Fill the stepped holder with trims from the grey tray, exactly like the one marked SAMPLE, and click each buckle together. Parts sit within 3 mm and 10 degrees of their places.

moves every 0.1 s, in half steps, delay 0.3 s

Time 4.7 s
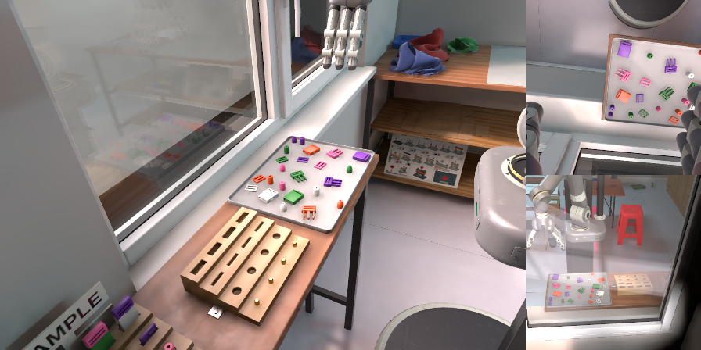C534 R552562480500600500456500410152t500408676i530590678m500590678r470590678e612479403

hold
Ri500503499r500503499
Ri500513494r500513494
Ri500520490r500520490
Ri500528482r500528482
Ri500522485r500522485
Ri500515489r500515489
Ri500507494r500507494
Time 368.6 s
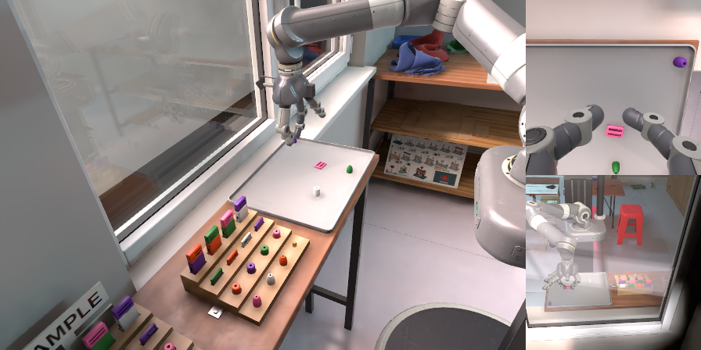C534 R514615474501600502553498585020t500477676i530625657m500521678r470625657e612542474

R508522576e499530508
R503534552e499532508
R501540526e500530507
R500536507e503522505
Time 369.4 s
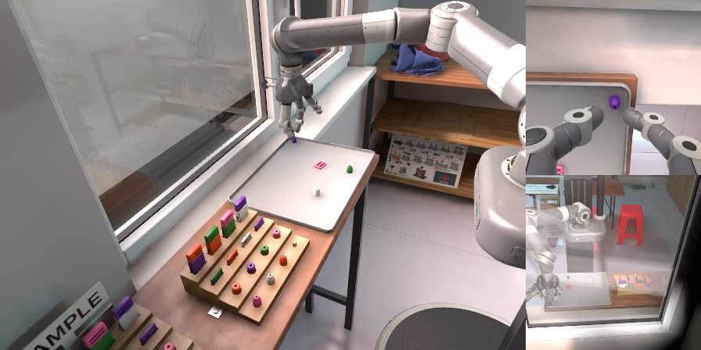C534 R516625497501600502552498585020t500477676i530625657m500521678r470625657e612554477

hold
R499502498
R499506498
R497510500
R497512500
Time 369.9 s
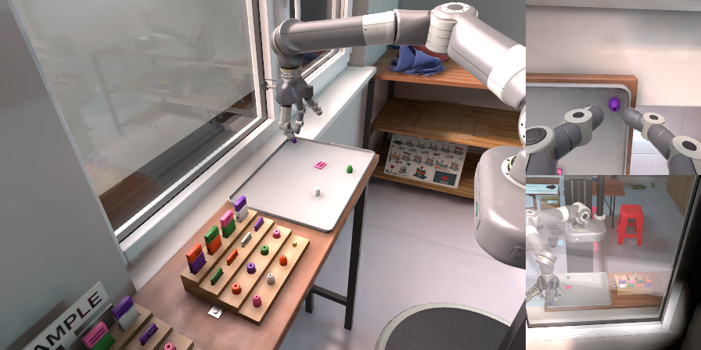C534 R516626497501600502552497585020t500477676i530625657m500521678r470625657e612554477

R499510498
R499506498
R498502497
R497502495
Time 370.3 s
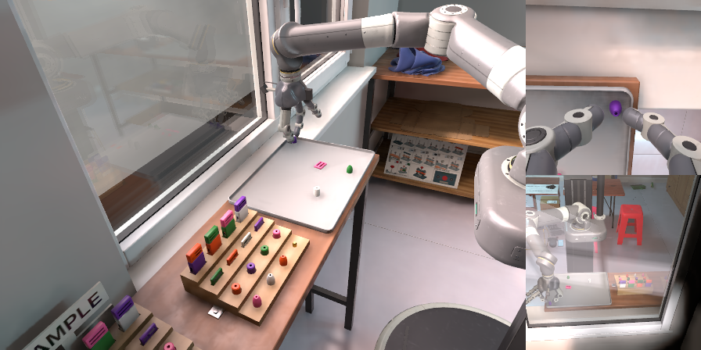C534 R516628497501600502552497585020t500477676i530625657m500521678r470625657e612555478

R497500495
R497500495
R497500495
R498502494
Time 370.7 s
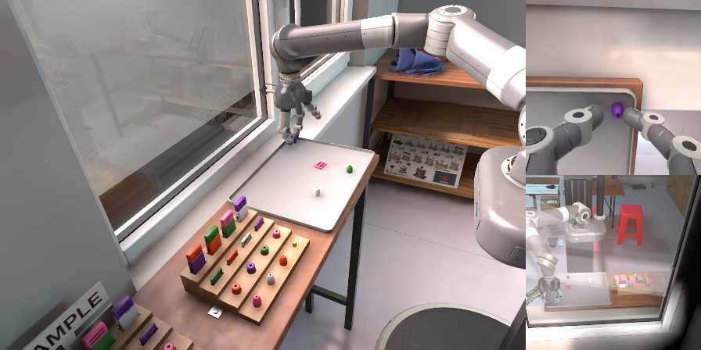C534 R515629496501600502552497585020t500477676i530625657m500521678r470625657e611555478

R498502494
R497502495
R497504495
R499504496
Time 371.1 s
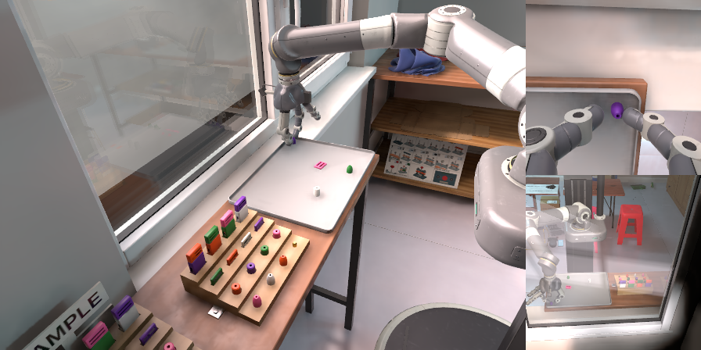C534 R515629495501600502552497585020t500477676i530625657m500521678r470625657e611555478

R499502496
R497500495
hold
R499500498
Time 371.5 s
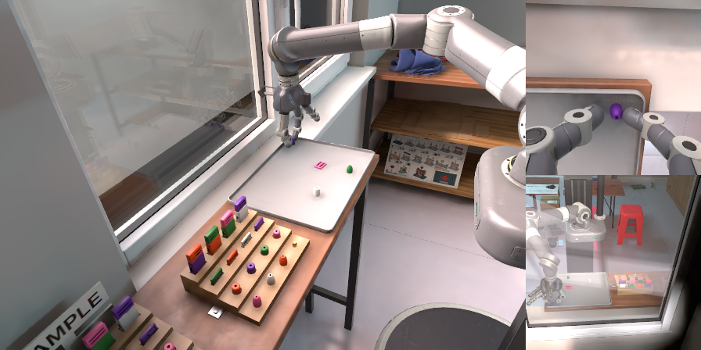C534 R514630494501600502552497585020t500477676i530625657m500521678r470625657e611555478

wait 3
R501500502
R503502505
hold
R501502502498500501500
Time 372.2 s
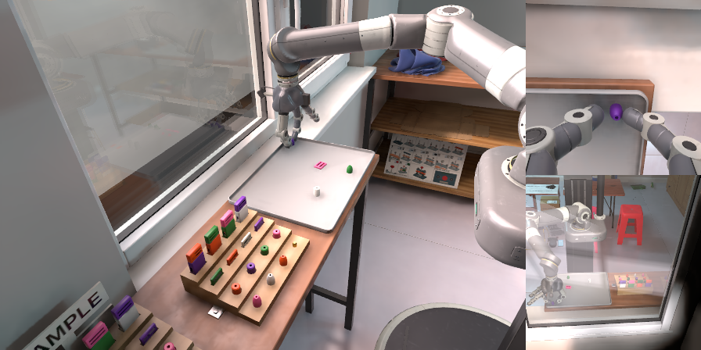C534 R514630494501600502552497585020t500477676i530625657m500521678r470625657e610555477

hold
R501502502
hold
hold
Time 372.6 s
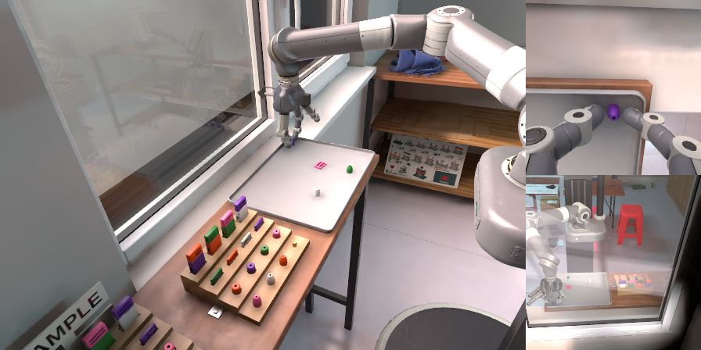C534 R514630494501600502552498585020t500477676i530625657m500521678r470625657e611556478

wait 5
Rt500499499
Rt500506500m500495500
Rt500505500
Rm500495500
Rt500505500m500495500
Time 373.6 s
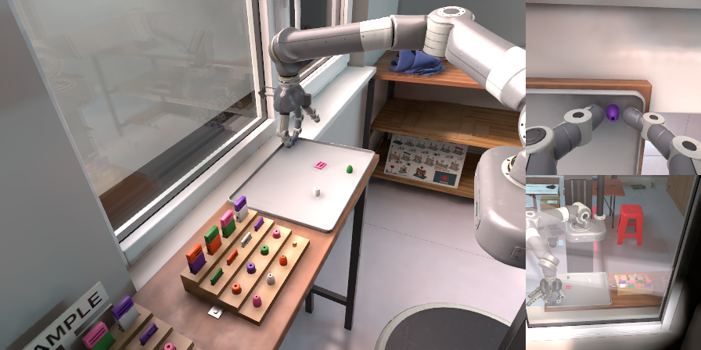C534 R514630495501600502552498585019t500477676i530625657m500520678r470625657e611556478

Rt500501500m500499500
Rt500502499i500497503m500497499r500498501
Ri500494505m500497498r500497503
Rt500503499i500493506m500495498r500497503
Ri500496503r500494505
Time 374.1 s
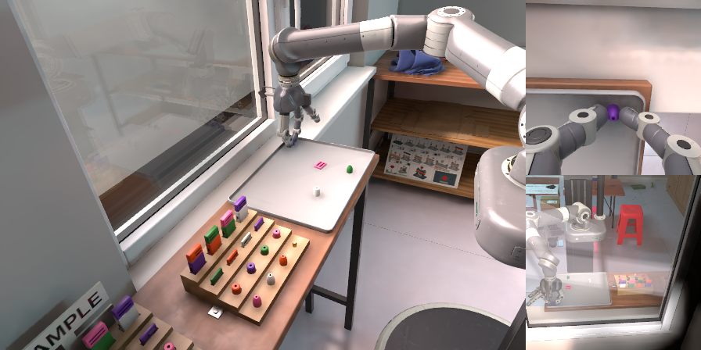C534 R514630494501600502552498585011t500482676i530624658m500516678r470623659e611556478

Ri500496503m500496499r500497502
hold
hold
R499498498
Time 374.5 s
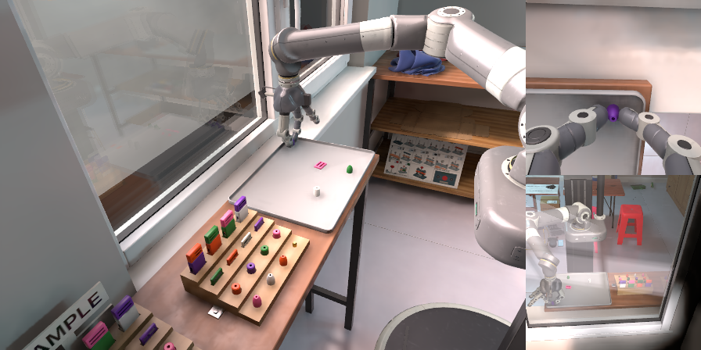C534 R514630494501600502552498585011t500482676i530618662m500516678r470616664e611556478

R499496498
hold
R500496500
R500492500
